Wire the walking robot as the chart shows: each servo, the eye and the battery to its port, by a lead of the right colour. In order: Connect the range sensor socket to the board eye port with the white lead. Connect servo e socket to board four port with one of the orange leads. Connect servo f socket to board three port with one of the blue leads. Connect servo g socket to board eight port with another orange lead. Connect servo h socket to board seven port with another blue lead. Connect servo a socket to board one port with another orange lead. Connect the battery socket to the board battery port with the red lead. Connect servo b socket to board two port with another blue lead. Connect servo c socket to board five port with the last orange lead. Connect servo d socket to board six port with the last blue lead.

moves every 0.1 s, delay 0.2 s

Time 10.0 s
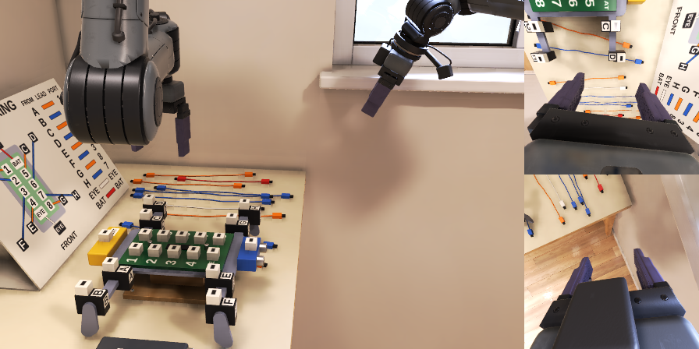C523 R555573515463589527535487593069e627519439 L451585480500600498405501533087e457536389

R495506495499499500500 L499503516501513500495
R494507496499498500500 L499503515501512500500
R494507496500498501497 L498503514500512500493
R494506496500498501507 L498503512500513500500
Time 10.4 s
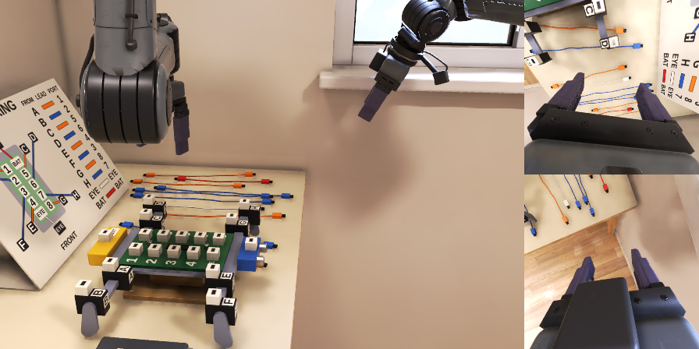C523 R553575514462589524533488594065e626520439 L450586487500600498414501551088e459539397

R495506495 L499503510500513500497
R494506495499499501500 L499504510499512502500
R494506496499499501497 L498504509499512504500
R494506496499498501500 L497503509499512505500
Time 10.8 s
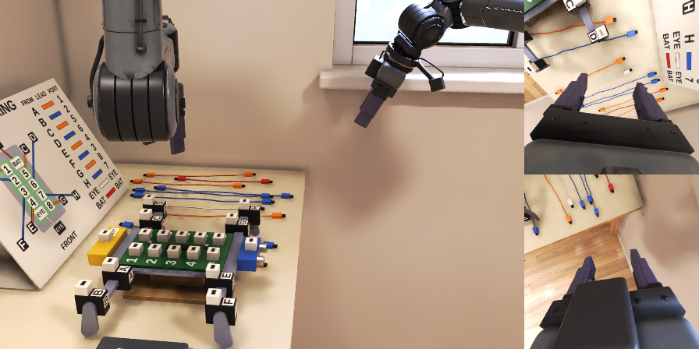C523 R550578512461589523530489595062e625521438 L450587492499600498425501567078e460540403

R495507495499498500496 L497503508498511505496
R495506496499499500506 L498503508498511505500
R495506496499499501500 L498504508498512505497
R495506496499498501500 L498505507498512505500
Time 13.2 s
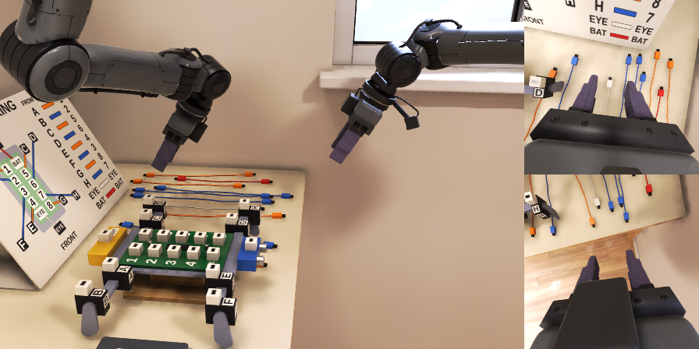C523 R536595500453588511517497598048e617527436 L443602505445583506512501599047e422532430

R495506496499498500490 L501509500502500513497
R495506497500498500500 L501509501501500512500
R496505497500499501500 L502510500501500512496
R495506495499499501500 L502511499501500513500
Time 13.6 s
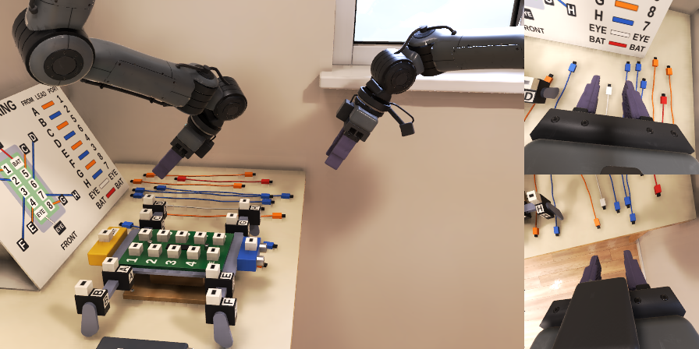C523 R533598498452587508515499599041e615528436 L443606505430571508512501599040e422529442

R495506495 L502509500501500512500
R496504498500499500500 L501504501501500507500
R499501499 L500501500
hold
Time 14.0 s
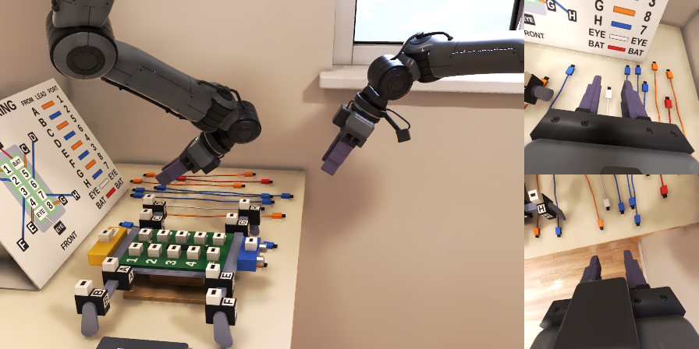C523 R531600497451587507513500599041e614529435 L444610505418557509512501599036e429529451

R499501499 L501502500500500502503
R498503498499499501500 L502505500501500506497
R498504498 L502506500501500507500
R499503499 L502504501501500505500
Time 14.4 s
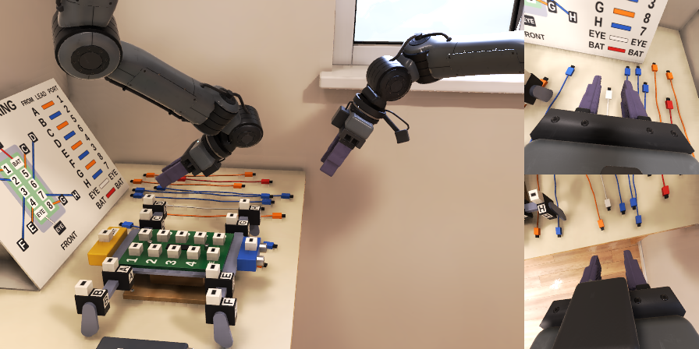C523 R530601496451587507513500599041e614529435 L444610505416554509512501599036e430529452

hold
L500501500500500501500
hold
R500500500
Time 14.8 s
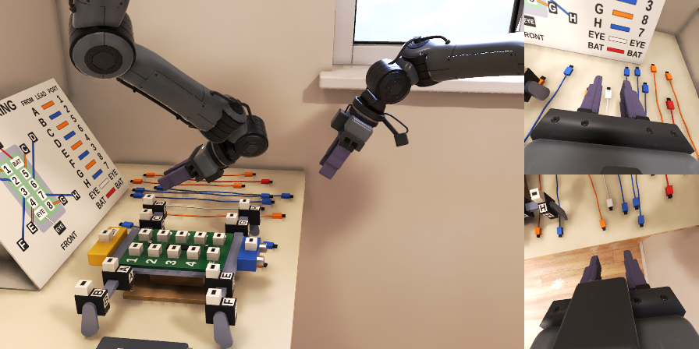C523 R530602496450587506512500599041e613529435 L444612505413549510511500599033e435529455

hold
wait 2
L498503499500500500503
L496506499500499500497
L495510500
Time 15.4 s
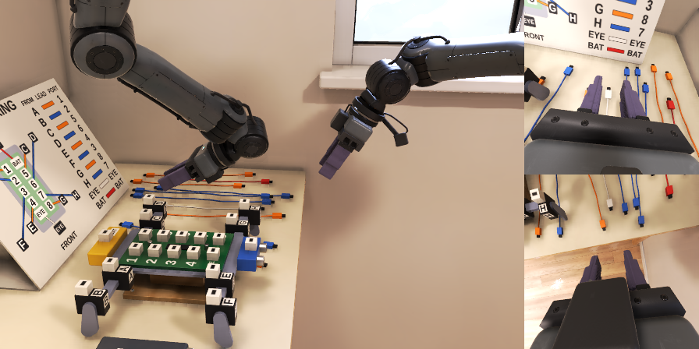C523 R530602496450587506512500599041e613529435 L444612505413548510512501599033e436529455

L495513502500499500496
L495514501500498500500
L498514501
L499513500
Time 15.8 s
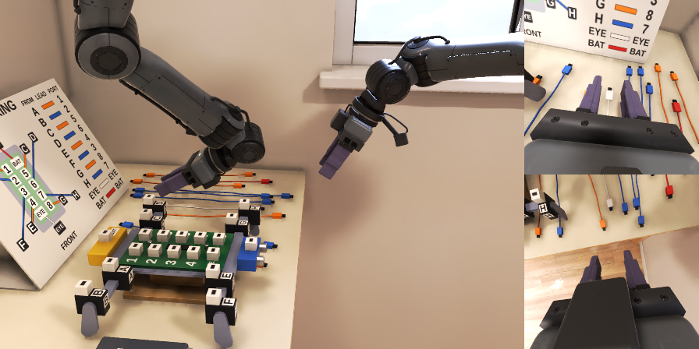C523 R530602496450587506512500599041e613529435 L442616505413548509510501599029e438530456

L500513500
L500511500
L501507500
L500504500
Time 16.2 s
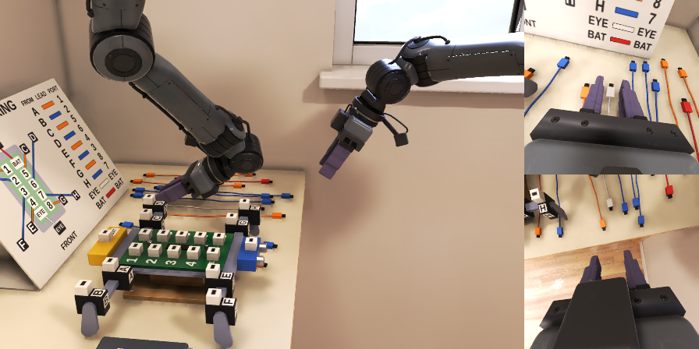C523 R530602496450587506512500599041e613529435 L441622505413548507509501600029e443531457

hold
hold
hold
L500500500499500500472
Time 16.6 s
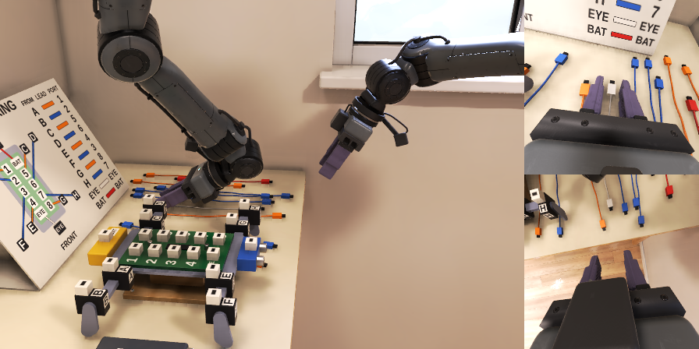C523 R530602496450587506512500599041e613529435 L441624505413548507509501600029e446531457

hold
hold
hold
hold
hold
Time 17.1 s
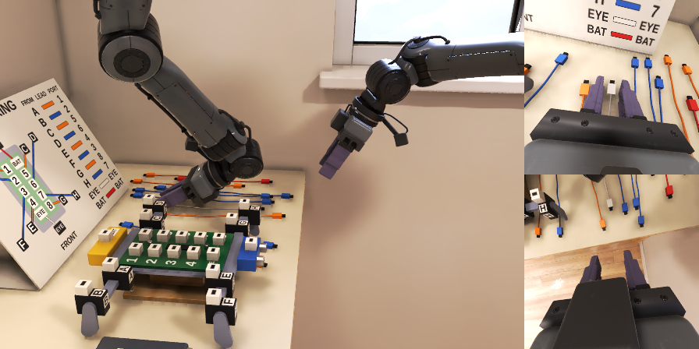C523 R530602496450587506512500599041e613529435 L441624505413548507509501600021e446531457

hold
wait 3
Le504498505
hold
Le507498507
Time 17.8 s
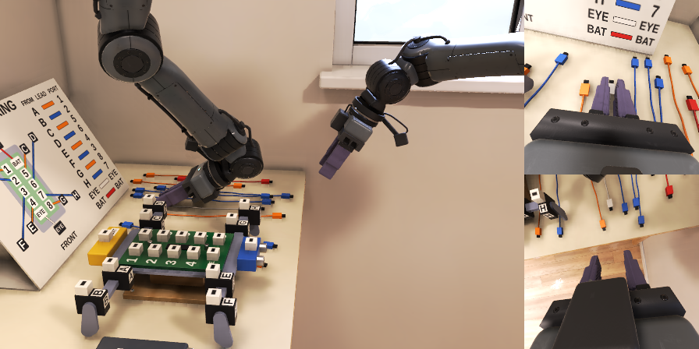C523 R530602496450587506512500599041e613529435 L441624505413548507509501600013e446531457

Le510497509
Le511497509
Le512496509
L500498500e509497507
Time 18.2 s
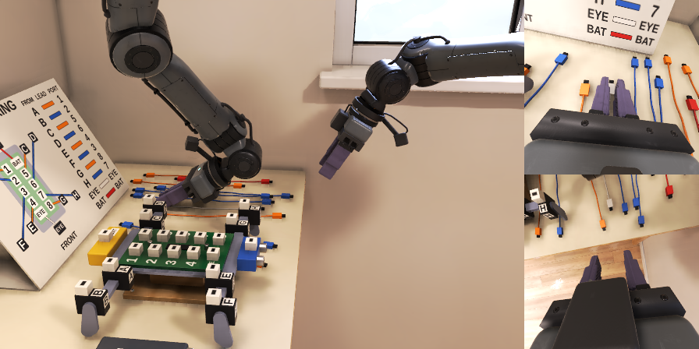C523 R530602496450587506512500599041e613529435 L441624505413548507509501600013e449530460

L501494500
L502490500
L501486499500500499500
L502486500500500496500
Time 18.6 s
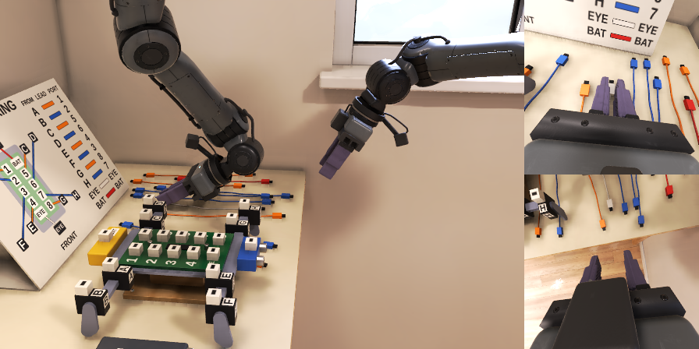C523 R530602496450587506512500599041e613529435 L442623505413548507509501600013e451529463

L501489500499500492500
L501491500499500490500
L500493500499500490500
L500495500499500489500
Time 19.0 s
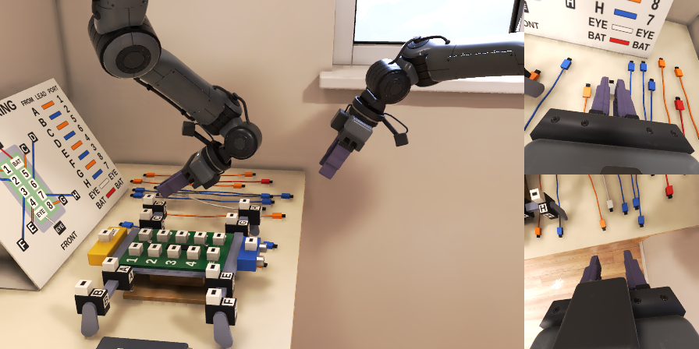C523 R530602496450587506512500599041e613529435 L443617505418556507509501600013e443530459

L501496500499500489500
L501496500499500489500
L502497500499500489500
L500497500499500489500
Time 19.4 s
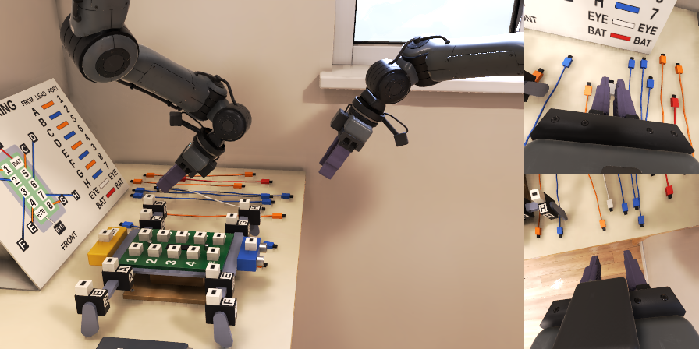C523 R530602496450587506512500599041e613529435 L443615505428569506510501600013e435530453

L501497500499500489500
L501497500498500489500
L501498500498500489500
L502498500499500489500
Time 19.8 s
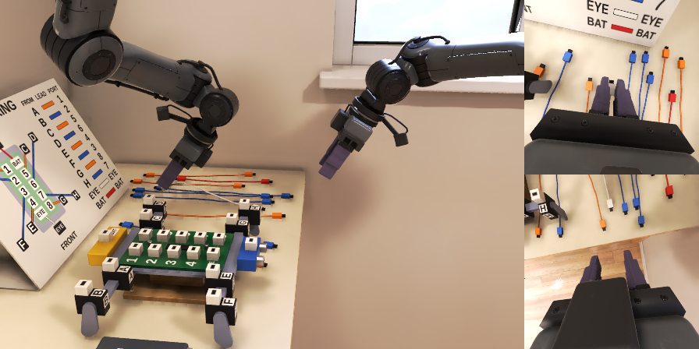C523 R530602496450587506512500599041e613529435 L444613505441580505510501600013e430530448

L503498500499500489500
L503497500499500489500
L502497500499500489500e493497496
L502497500499500489500
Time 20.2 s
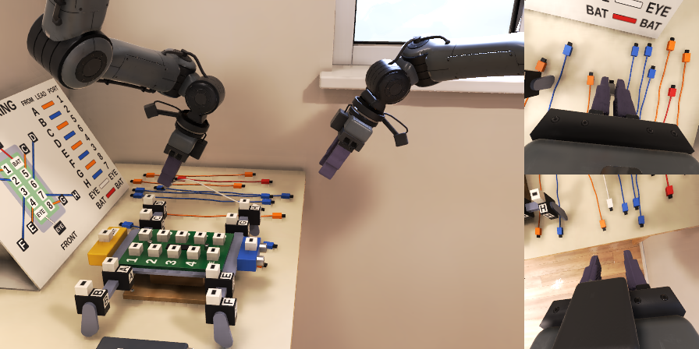C523 R530602496450587506512500599041e613529435 L445612505455589503510501599013e427530444

L502496500499500489500
L503497499498500489500
L503498499498500489500
L503498500499500489500
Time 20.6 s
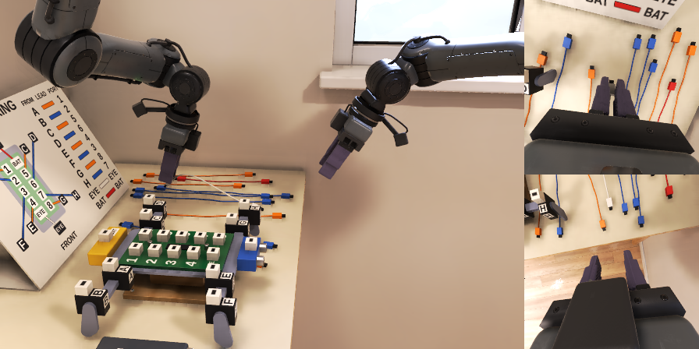C523 R530602496450587506512500599041e613529435 L446610505471596502510501599013e424529442

L503498500499501489500
L503498500499500489500
L504497500499500489500
L504497500499500489500
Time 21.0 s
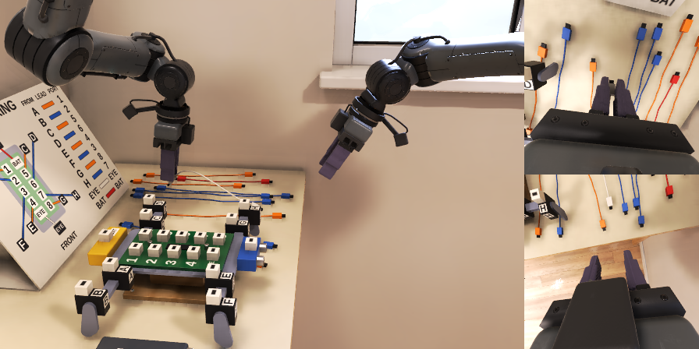C523 R530602496450587506512500599041e613529435 L447610505487599500511501599013e421529440

L504497500499500489500e489494500
L504497499499500489500e485490503
L505496500499500489500e485489503
L505495500499500488500e486490503
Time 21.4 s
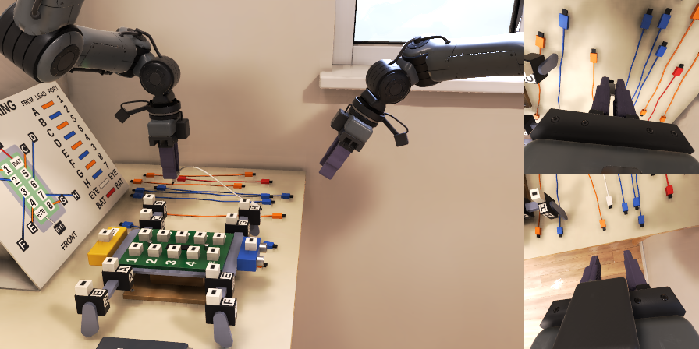C523 R530602496450587506512500599041e613529435 L449608505504600499511501599013e418527439

L505495500499500488500e487490503
L505494500499501489500e488490504
L505494500499501489500e489490504
L506492500499500489500e489490504
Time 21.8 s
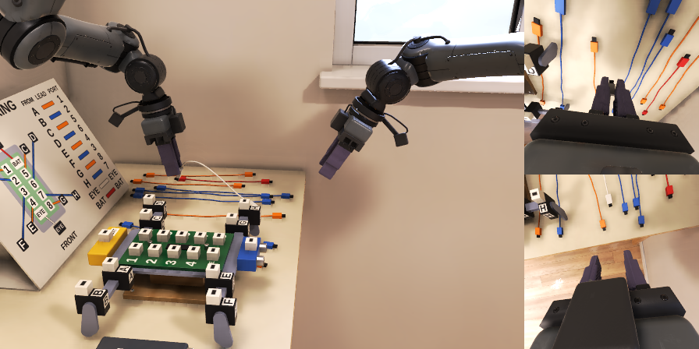C523 R530602496450587506512500599041e613529435 L452606505521598497512500599013e411522441

L508489500499500490500e489489504
L513483500499500491500e489489505
L519476498499500491500e488487505
L523472497499500492500e487485505
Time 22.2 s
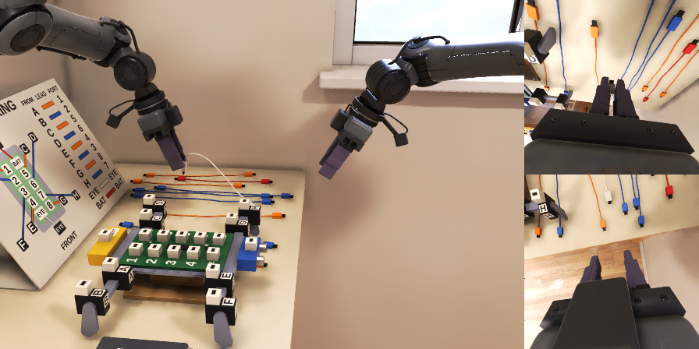C523 R530602496450587506512500599041e613529435 L455602505536593496512500599013e406518442

L525471497499500492500e487484507
L524471498499500494500e490486507
L521473497e492487508
L521475498e495489509
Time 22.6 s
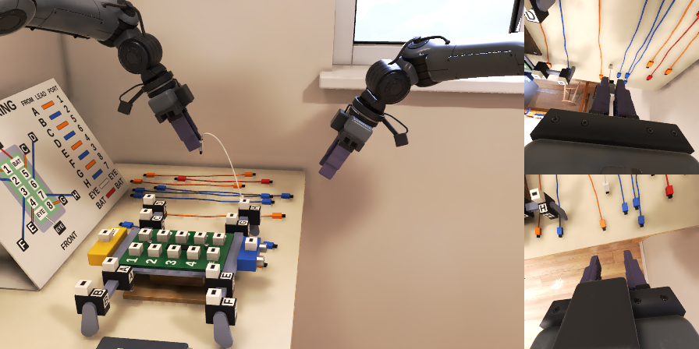C523 R530602496450587506512500599041e613529435 L465589504546589494512500599013e401512445

L520476499
L520476499e498491511
L521476499e498489513
L519477499e499489513
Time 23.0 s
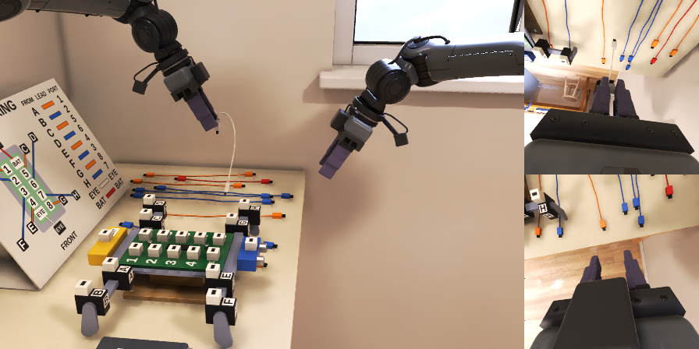C523 R530602496450587506512500599041e613529435 L474578503547588494512500599013e399507448

L518480498e499490512
L515484498e499491511
L510490498
L505494499e499495504
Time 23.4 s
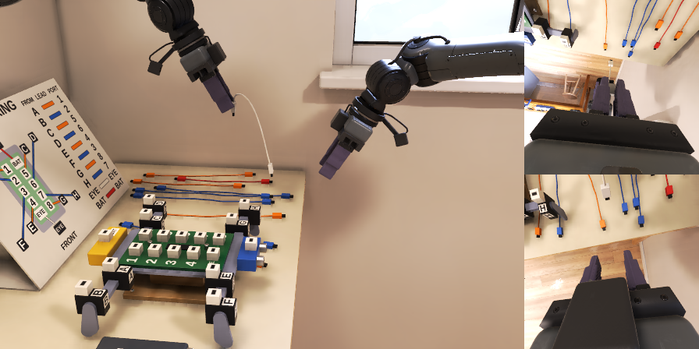C523 R530602496450587506512500599041e613529435 L482569502547588494512500599013e398502454

L502498500500500499500
hold
hold
hold
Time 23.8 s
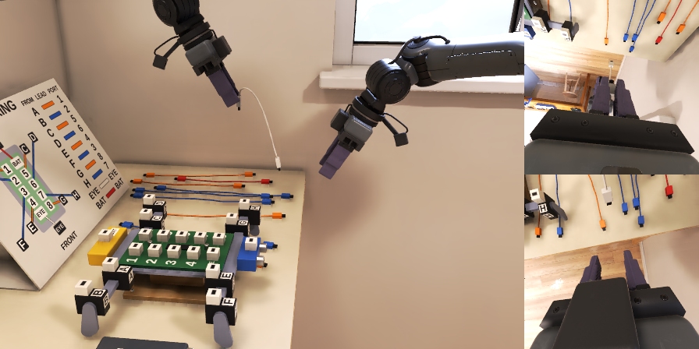C523 R530602496450587506512500599041e613529435 L484567502548588494512500599013e398500456

hold
hold
hold
R497500501500499499503
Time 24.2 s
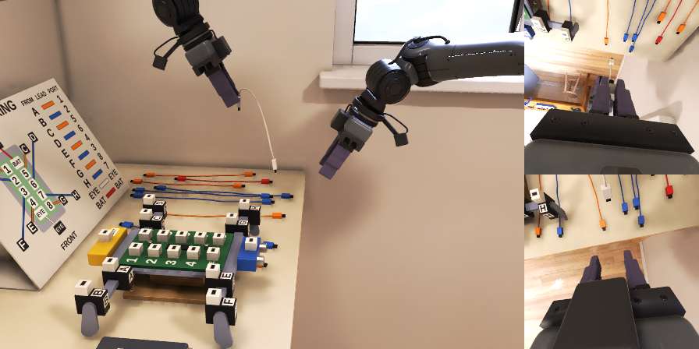C523 R530602496450587506512500599041e613529435 L484567502548588494512500599013e398500456

R493499503500499498497
R487497505500499497500
R484496507500499495492
R482497507500498494500
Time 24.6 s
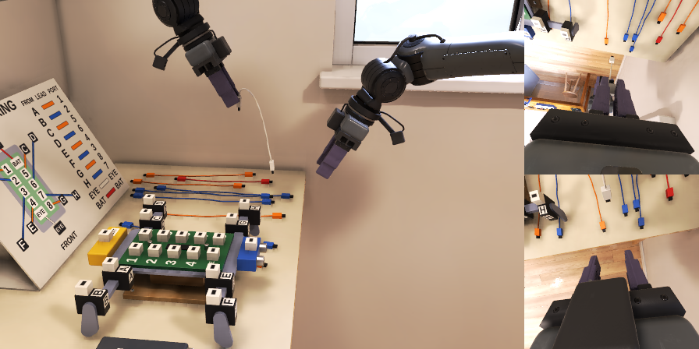C523 R528602497452587505511500599044e612529437 L484567502548588494512500599013e398500456

R481498506500498494500
R481500504499499495500
R481500503499499495500
R481500503500499496500
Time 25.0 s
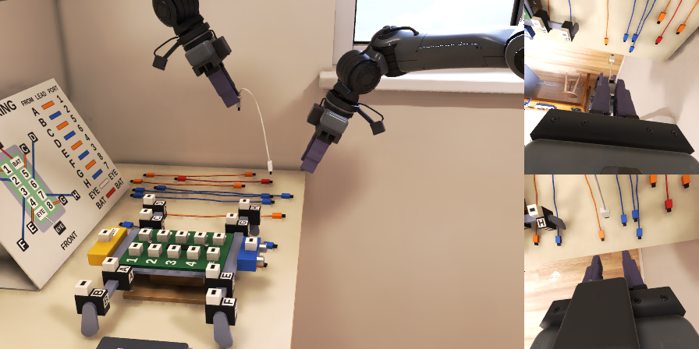C523 R520600499459591504509500600036e603528444 L484567502548588494512500599013e398500456

R480500503500499497503
R481502502
R481501503
R486501502
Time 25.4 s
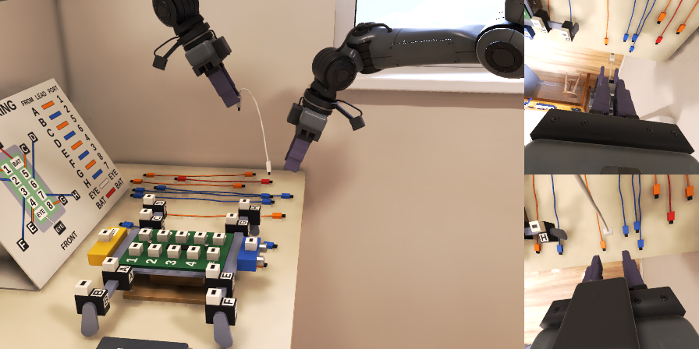C523 R511601501464593503507500600036e594527449 L484567502548588494512500599013e398500456

R491500500500500500495
R496500500
hold
R500500500500500500506
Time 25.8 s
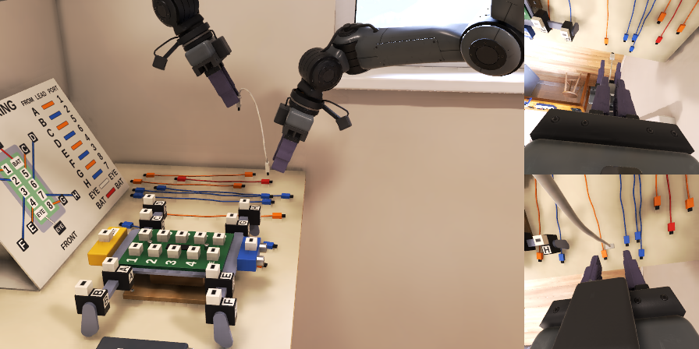C523 R506601501464593503507500600039e589527451 L484567502548588494512500599013e398500456

hold
hold
hold
hold
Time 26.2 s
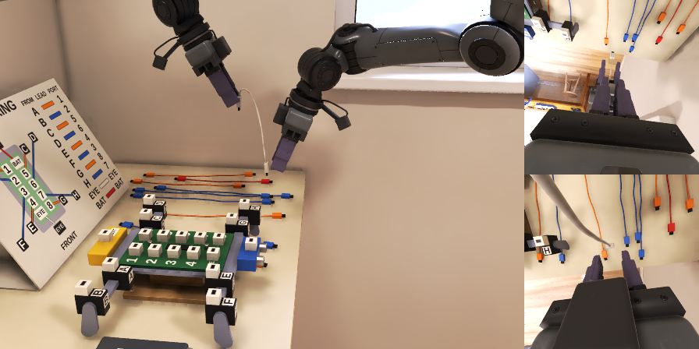C523 R506601501464593503507500600034e588527451 L484567502548588494512500599013e398500456

hold
hold
hold
hold
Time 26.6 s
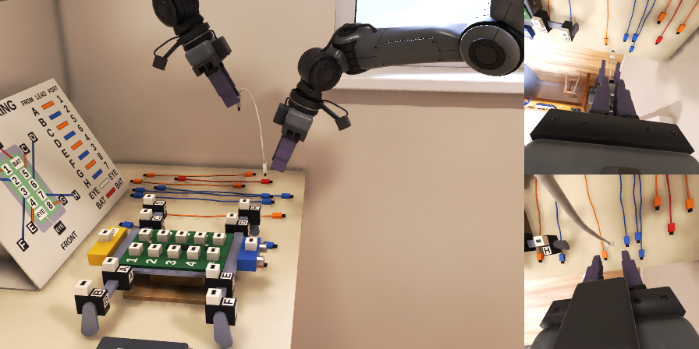C523 R506601501464593503507500600034e589527451 L484567502548588494512500599013e398500456

hold
hold
hold
hold
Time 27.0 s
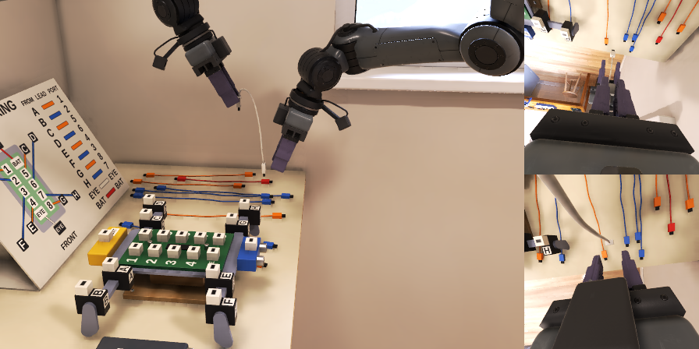C523 R506601501464593503507500600034e589527451 L484567502548588494512500599013e398500456

hold
hold
hold
hold
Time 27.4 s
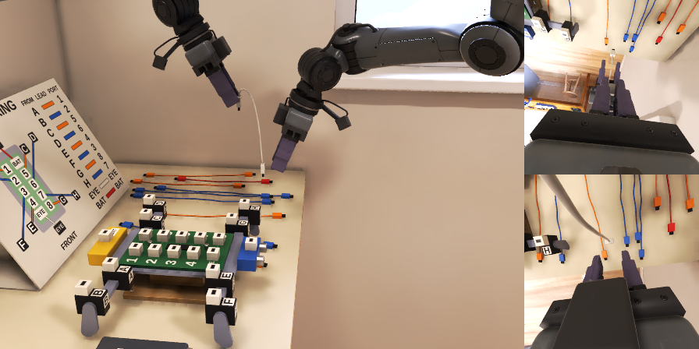C523 R506601501464593503507500600034e589527451 L484567502548588494512500599013e398500456

hold
hold
hold
hold
hold
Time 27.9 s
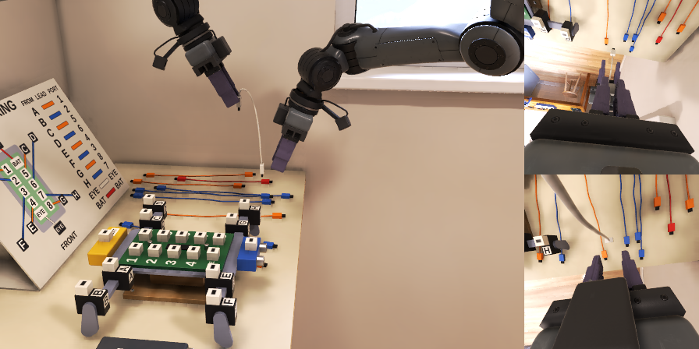C523 R506601501464593503507500600034e589527451 L484567502548588494512500599013e398500456

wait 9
R498501500501500501503
R496502501501500502497
R495503500500501503500
R493503501501501505496
R493504501501501505500
